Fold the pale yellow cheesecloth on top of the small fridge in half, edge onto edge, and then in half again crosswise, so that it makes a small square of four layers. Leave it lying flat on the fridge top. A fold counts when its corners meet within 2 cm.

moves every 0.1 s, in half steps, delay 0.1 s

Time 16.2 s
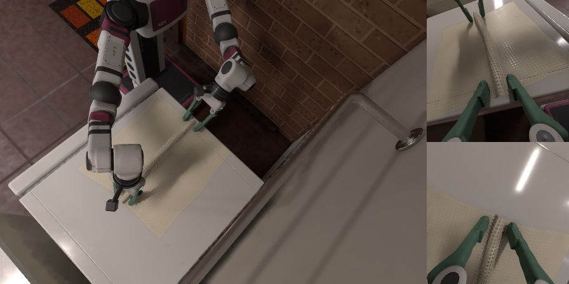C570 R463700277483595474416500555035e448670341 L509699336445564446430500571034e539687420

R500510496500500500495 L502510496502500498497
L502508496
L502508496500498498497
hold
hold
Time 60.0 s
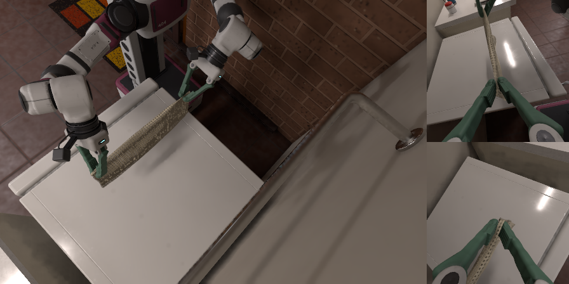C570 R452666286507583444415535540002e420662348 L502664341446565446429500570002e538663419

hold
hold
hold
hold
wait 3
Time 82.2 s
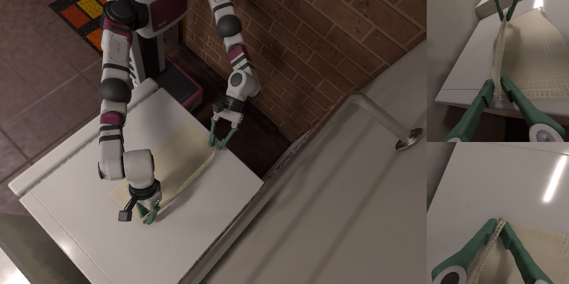C570 R480697261503586449422534553010e455664342 L529696316469550419412517545015e540676419

hold
R500498500
R502498496498498498500 L504498498496498500500
R506498494496498498500 L508498494494496500500
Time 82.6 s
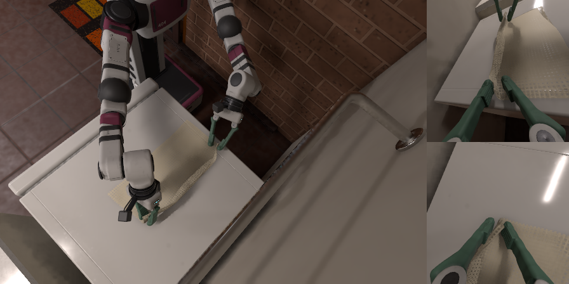C570 R481697260504586449422535552016e455664342 L530696316469549419412518544016e541677419

R510498493494498498500 L510498491494496500500
R513496489492498498500 L512498491494494498500
R513494489492498498500 L514496491494492498500
R515492489490498498500 L514494491492492498500
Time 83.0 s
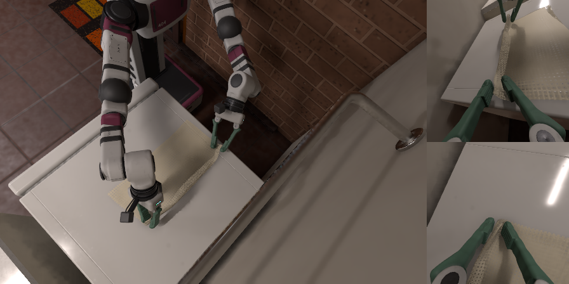C570 R483697258506584445422538550016e456665342 L532696314473546416411521540016e541677419

R515492489490500496500 L514492491492492498500
R513492489492500496500 L512492491492494500500
R511490489494498498500 L510492491494494500500
R508490492494498498500 L510490495496494498500
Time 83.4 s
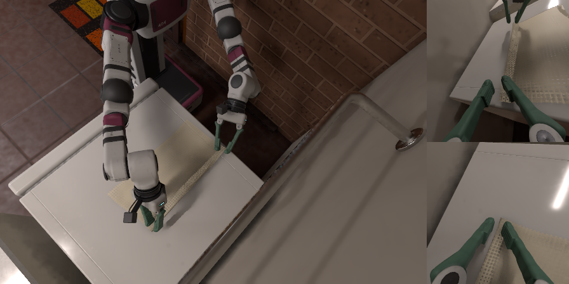C570 R486695256508580440423543547016e457665342 L535694312478542412409523534016e541678419

R506484500 L510478502
R502478508 L512468509498500500500
R501472512 L511460517
R501476514500502498524 L511460525500500500534
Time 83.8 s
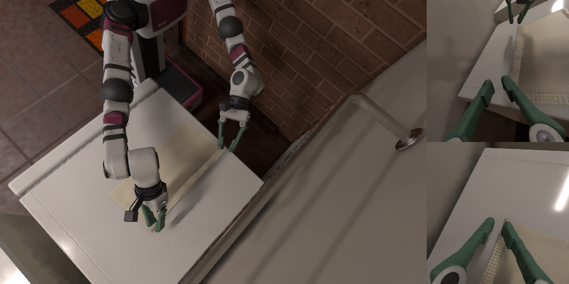C570 R487691256509578439423545545016e457664342 L537689312479540411409525532016e542678420

R499484514504510490500 L512472533504502502500
R495494512509520480500 L516488537508504502500
R493494512511526477500 L516494537508504502500
R493494512511526477500 L514492537508504504500
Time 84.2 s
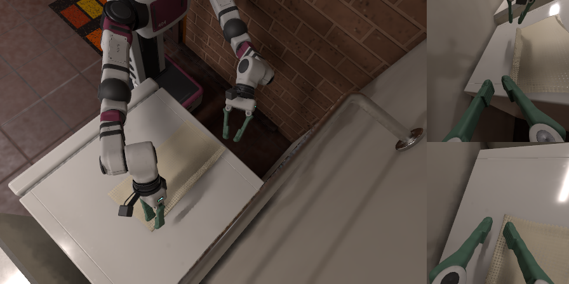C570 R486688259511580441433550555027e455665342 L540683319478543413409523534019e547683422

R493492512511526477500 L512490537508504504500
R493492512511526477500 L512492537508504504500
R493494514511526477500 L512490537508504504500
R493496512511526479500 L514490535508504502500
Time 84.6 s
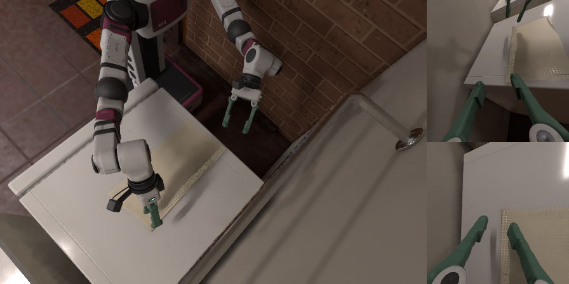C570 R485687261514582445456555571040e453664342 L543681328475547416409518537050e552686425

R493496512513528479500 L512492535508504502500
R493492512513528479500 L512492535508504502500
R493492514513526479500 L512492535508504504500
R495492516513526479500 L512492533508504504500
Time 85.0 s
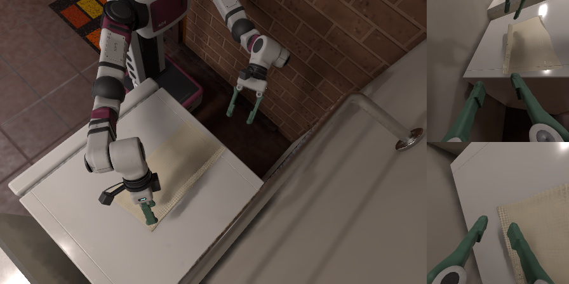C570 R483685264517585450482553583040e452663342 L546679335472551419410514541050e556687427

R495494514513526479500 L512492531508504502500
R493494512513526481500 L510492531508504502500
R493492514515526481500 L510494531506504502500
R495490514515526481500 L510494531506502502500
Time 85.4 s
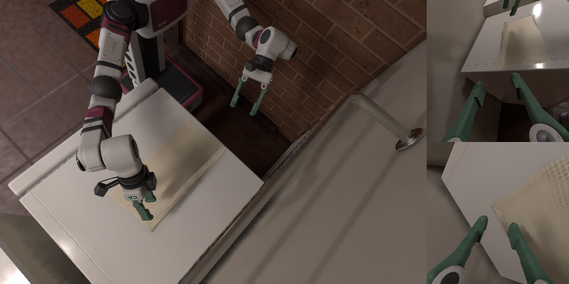C570 R482684267521587455508545589040e450662342 L549678342468555423411509544050e560686430

R495492514513526483500 L513492529506502502500
R495492516513526483500 L511492529506504504500
R493492516515526481500 L509494526506504502500
R493492514515526481500 L509494526506502502500
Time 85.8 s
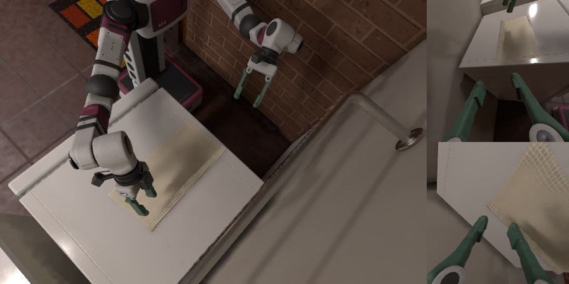C570 R481682270525588459532532589040e448661342 L552676349465557426411505546050e563686432

R495492514515526483500 L509494526506502502500
R495490516517526485500 L509494524506502502500
R495490516517526485500 L509494520506502502500
R493490516517528485500 L509496520504502502500
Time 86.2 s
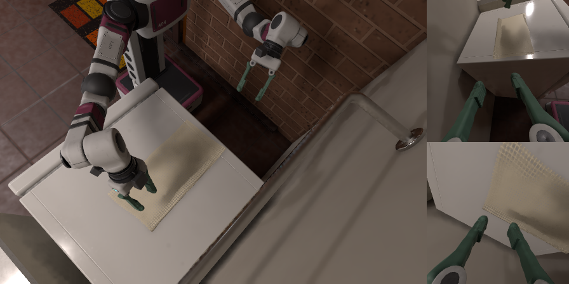C570 R480680273529589465553516583040e446660342 L554675354464560429412502547050e566685434

R493490514515526485500 L507498516504502502500
R495490514515524485500 L505498512
R498494510510514491500 L502498506502502500500
R498498504
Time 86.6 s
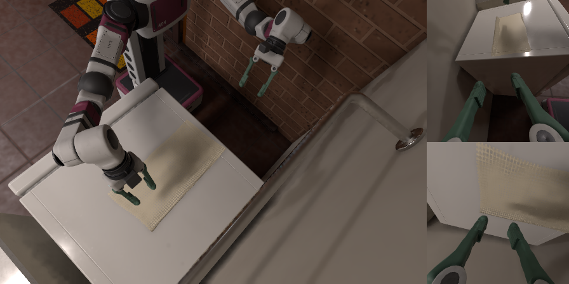C570 R479678276533589469569500572040e444659343 L555674358462561431412500548050e568684436

R500500500500500500500
hold
L500498502
L500496502
Re496502498 L500492500e500494500
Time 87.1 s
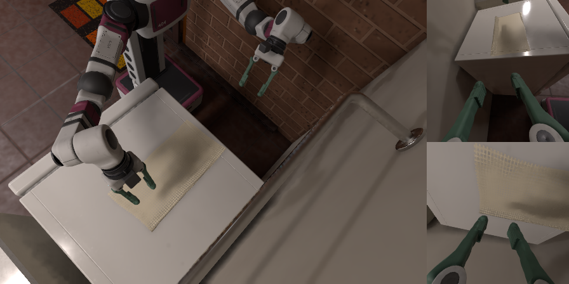C570 R479678276533589469569499572040e444659343 L555674358462562431413500549050e568684436

L500488500
R498502500e492502498 L500486500e500486500
Re490502498 L500480500e500480500
Re490498498 L500474500e500476500
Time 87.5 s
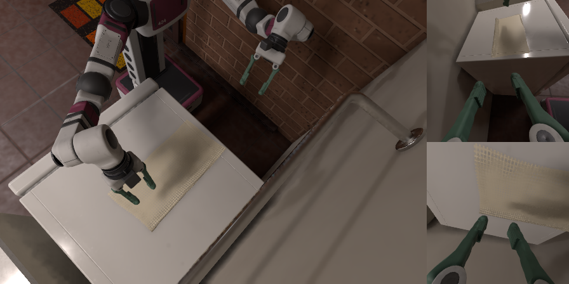C570 R479678276533589469569500572040e443659342 L555671358462562431413500549050e568681436

Re490498498 L500472502e500472500
Re488496497 L500468502e500468500
Re488494499 L500464500e500466500
Re488494499 L500462500e500464500
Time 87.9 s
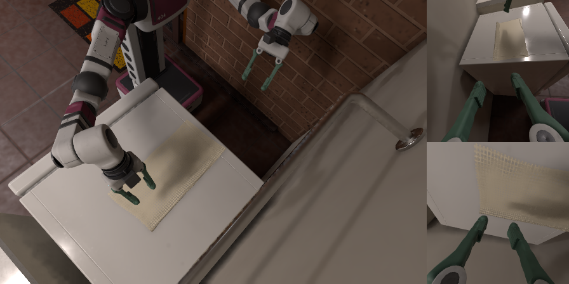C570 R478678276533589469569500572040e441658342 L555664358462562431413500549050e568675436

Re488492499 L500460500e500462500
Re488490501 L500458500e500460500
Re488488501 L500458500e500458500
Re488488501 L500458502e500458500
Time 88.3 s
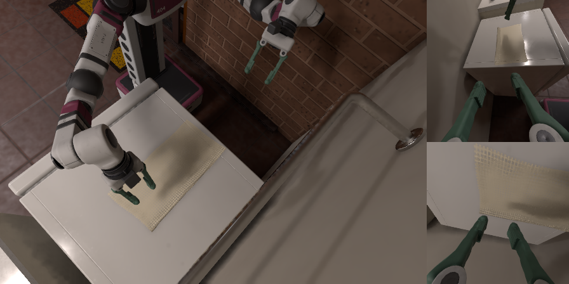C570 R478678276533589469569500572040e438657342 L555655358461562431413500549050e568666436

Re490486501 L500458502e500460500
Re490486503 L500460500e500462500
Re492484504 L500460500e500462500
Re492484504 L500462500e500462500
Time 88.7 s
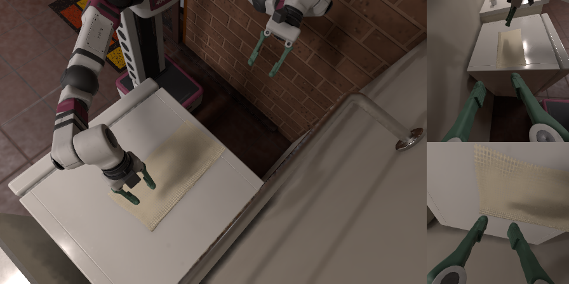C570 R479678276533589469569500572040e436653342 L555646358462562431413500549050e568657436

Re492484504 L500464500e500464500
Re494484504 L500466500e500466500
Re494484504 L500468500e500468500
Re494482504 L500472500e500472502
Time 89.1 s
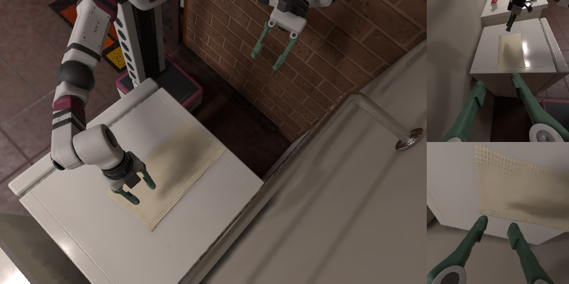C570 R478678276533589469569500572040e434650343 L555638358462562431413500549050e568648436

R500498500e496484504 L500476502e500476502
Re498490502 L500480502e500482500
R500498500e498494502 L500484500e500486500
L500488500
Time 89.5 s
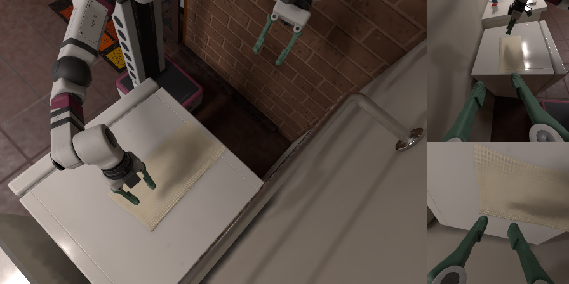C570 R478678276533589469569499572040e434647344 L555633358462562431413500549050e568643436

Re500496500 L500494500e500494500
hold
hold
hold
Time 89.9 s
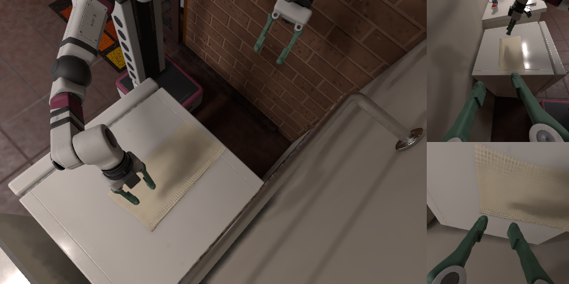C570 R478678276533589469569499572040e434646344 L555632358462562431413500549050e568641436

hold
R511500515500500502489
R525502527502500502500
R532502536504500504500
R534504538504498504500
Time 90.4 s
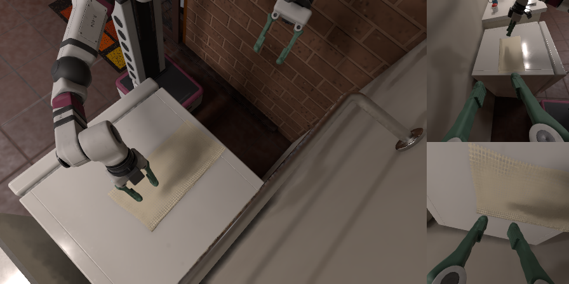C570 R481678279532590469569500572040e433647344 L555632358462562431413500549050e568641436

R538506542504498504500
R542508548506498504500
R542510550506498504500
R543510552506498504500
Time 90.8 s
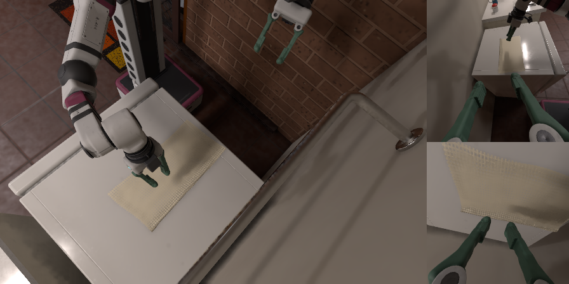C570 R490680288529592472569500573029e436651345 L555632358462562431413500549050e568641436

R543512552506498506500
R541512552506496506500
R543514552506496504500
R543516552506498504500
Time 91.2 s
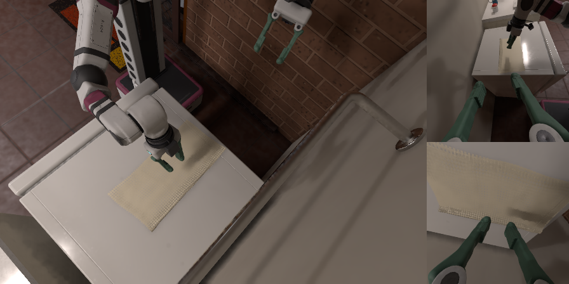C570 R499683300526594476567501574029e442657346 L555632358462562431413500549050e568641436

R542516550506498506500
R540514548506498506500
R538516546506498506500
R534518542506498506500
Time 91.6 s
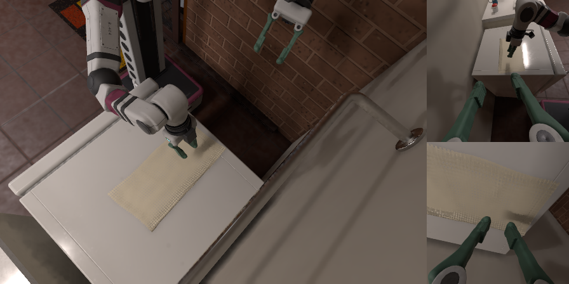C570 R509686311522595480566501575029e450662348 L555632358462562431413500549050e568641436

R530518538506498504500
R528516533506498504500
R522516531504498504500
R519516527504498504500
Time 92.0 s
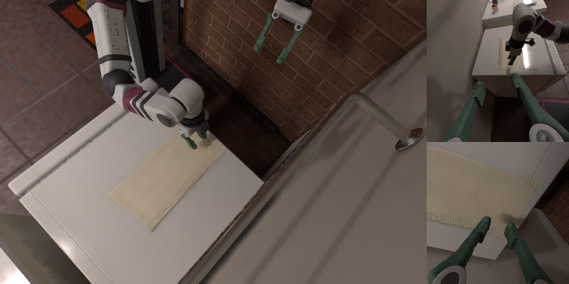C570 R516690319518597484565500576029e458666351 L555632358462562431413500549050e568641436

R513514521
R509510514502498502500
hold
R502500502
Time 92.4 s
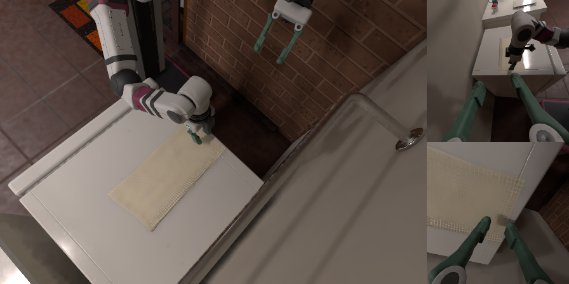C570 R519694324516598486564500577029e462669353 L555632358462562431413500549050e568641436

hold
hold
R500502500
R500506498502500500500
R500510498
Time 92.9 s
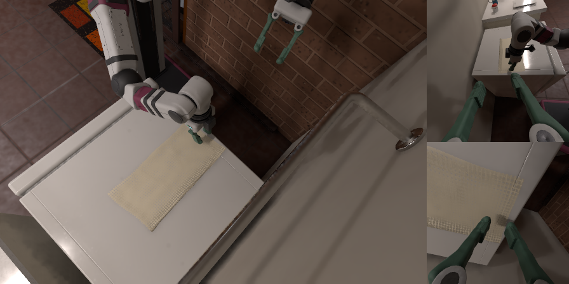C570 R519694324516598486564500577029e462669353 L555632358462562431413500549050e568641436

R498510498
R498510498
R498510498
R498510500
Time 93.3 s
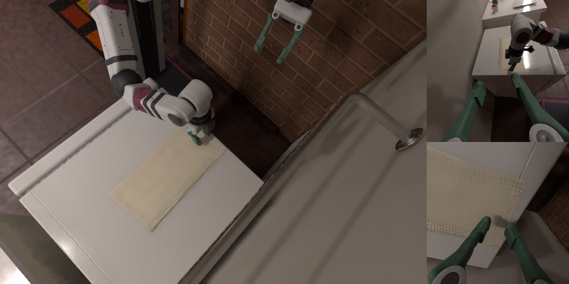C570 R519696324516598487564500577029e462670353 L555632358462562431413500549050e568641436

R500510500
R500510500
R500510500
R500510502
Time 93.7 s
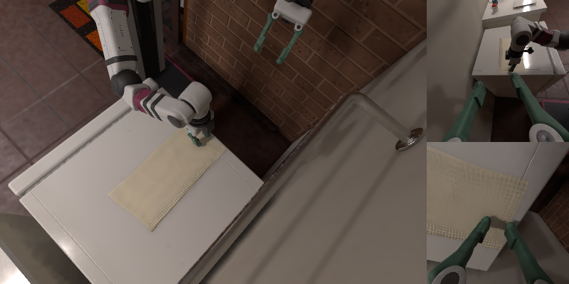C570 R519698324516598487564500577029e461671354 L555632358462562431413500549050e568641436

R500512502
R500510500
R500508500
R500500500
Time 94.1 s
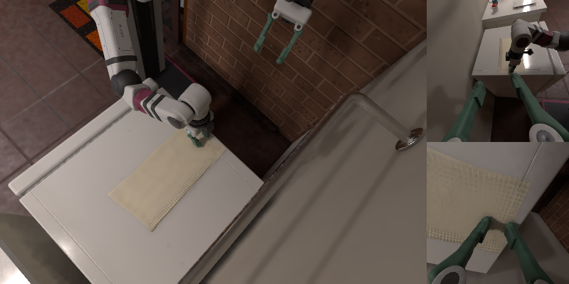C570 R519700324516598487564500577029e461672355 L555632358462562431413500549050e568641436

hold
hold
hold
hold
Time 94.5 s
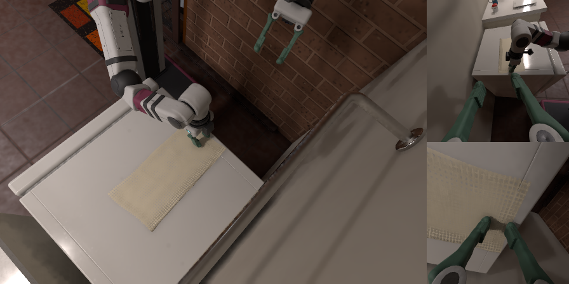C570 R519700324516598487564500577029e461672355 L555632358462562431413500549050e568641436

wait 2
R500504500
hold
R500506500
R500506498
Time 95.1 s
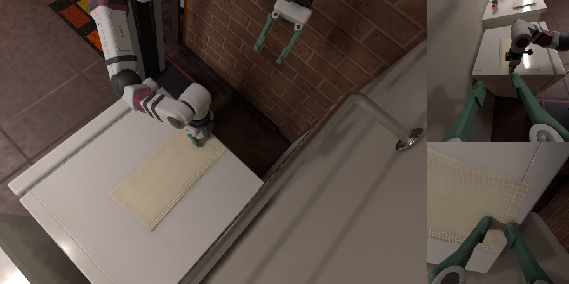C570 R519700324516598487564500577029e461672355 L555632358462562431413500549050e568641436

hold
R500506498502500500496
R498506498
R498506496500500500490
R496506496500502502490
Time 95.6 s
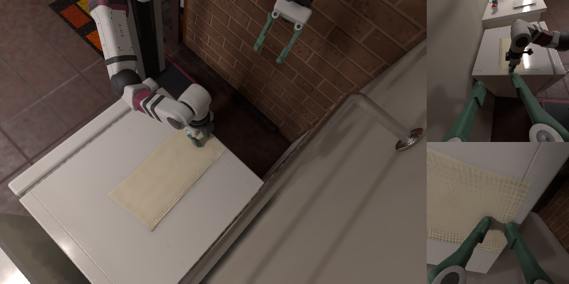C570 R519700324516598488564499577029e461672354 L555632358462561431413500549050e568641436

R496508494
R498506496500500500500
R496506496500500500495
R496506494
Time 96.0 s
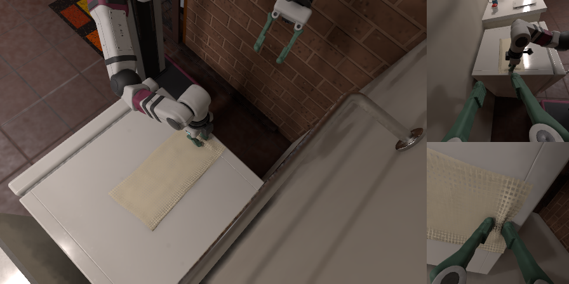C570 R518701323516598488564499577017e461671354 L555632358462561431413500549050e568641436

R496506496500500500496
R498506496
R498506496500500500497
R498506496
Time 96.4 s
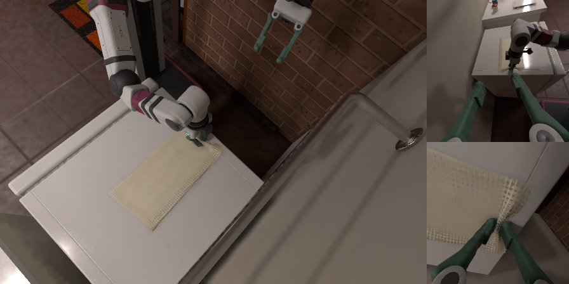C570 R518701322516598488564499577009e460671354 L555632358462561431413500549050e568641436

R496506496500500500497
R496506496
R496506496
R496506496
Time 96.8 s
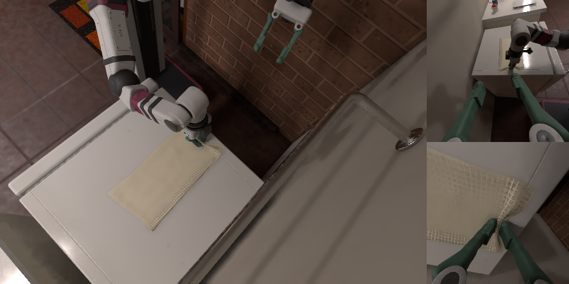C570 R517701322516598488564499577007e460671354 L555632358462561431413500549050e568641436

hold
R498508496
hold
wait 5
R494500494
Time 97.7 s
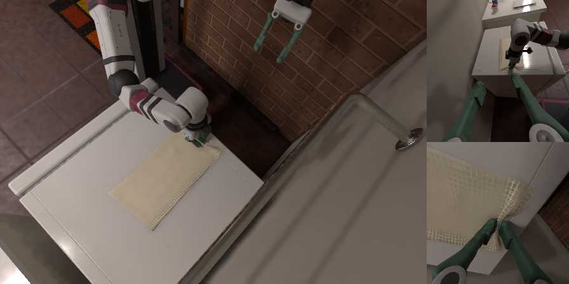C570 R517701322516598488564499577007e459671354 L555632358462561431413500549050e568641436

R491492490498500502500
R489486485
R489484485
R487484487
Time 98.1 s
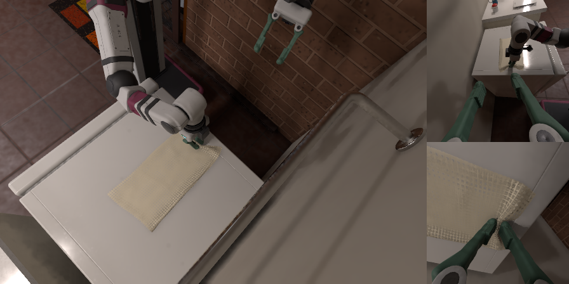C570 R515699319515598487564500577007e458670353 L555632357461562431413500549050e568641436

R485484485
R485488483
R485492481500502500500
R485492481
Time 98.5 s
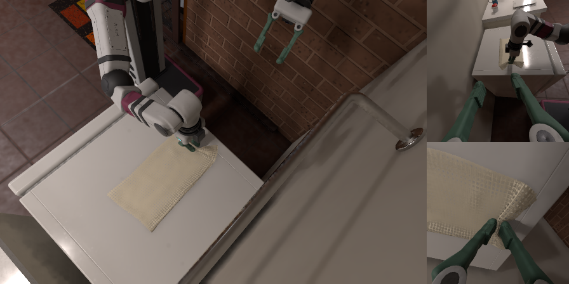C570 R512696316515598487564500577007e456667351 L555632358462562431413500549050e568641436

R485492481
R483494483
R481496483
R481498481498502500500
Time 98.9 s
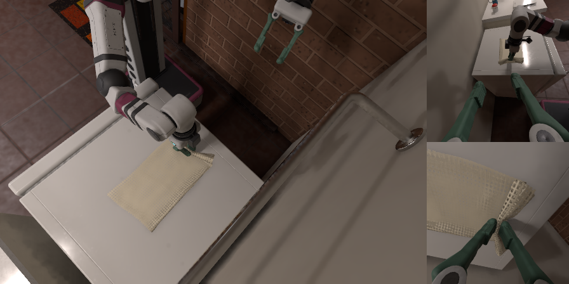C570 R508695312515598487565500576007e454664349 L555632358462562431413500549050e568641436

R483498481
R485498481
R487498481
R487498483
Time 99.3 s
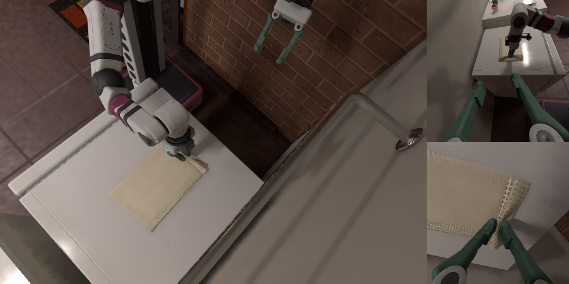C570 R504694307515598486566501576007e451662348 L555632358462562431413500549050e568641436

R487498485498502498500
R487498487
R489500487
R491500488
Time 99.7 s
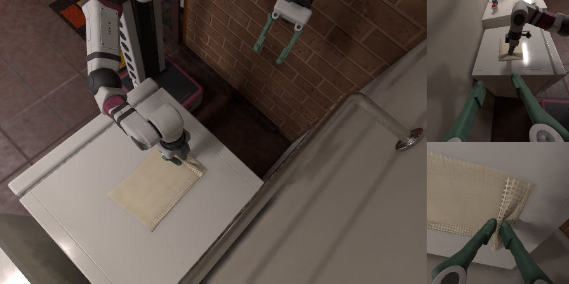C570 R502694304516598486566500575007e449661347 L555632358462562431413500549050e568641436

R493500490
hold
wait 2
R500500500
R498500498
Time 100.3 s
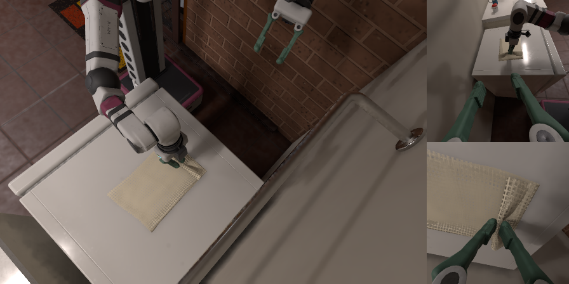C570 R500694302516598485566500575007e448660347 L555632358462562431413500549050e568641436

R494498496
R492498492
R491500490
R489500487500502498500
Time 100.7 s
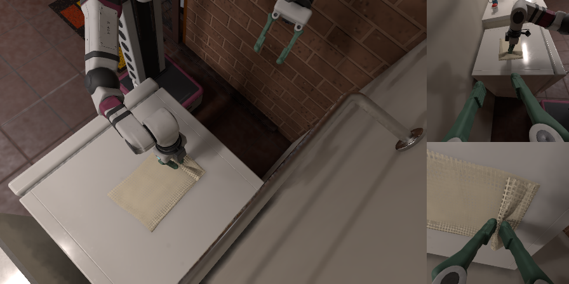C570 R499694301516598486566500575007e448660347 L555632358462562431413500549050e568641436

R489498485
R487500485
R485500485
R485500485
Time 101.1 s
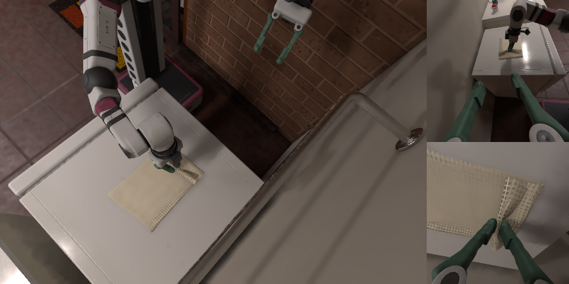C570 R497694298516598486567500574007e447658346 L555632358462562431413500549050e568641436

R485498483
R483498481498502500500
R483498481
R483500481
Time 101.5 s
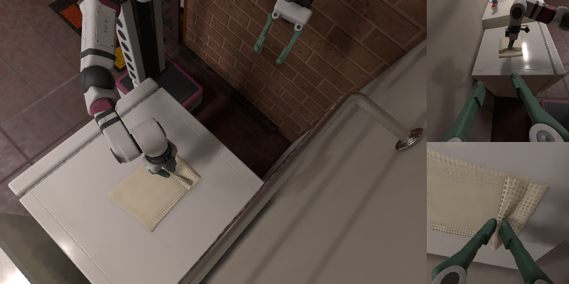C570 R493694294517597485567500574007e445656345 L555632358462562431413500549050e568641436

R483500481
R481500481498502500500
R483498481
R483500481498500498500
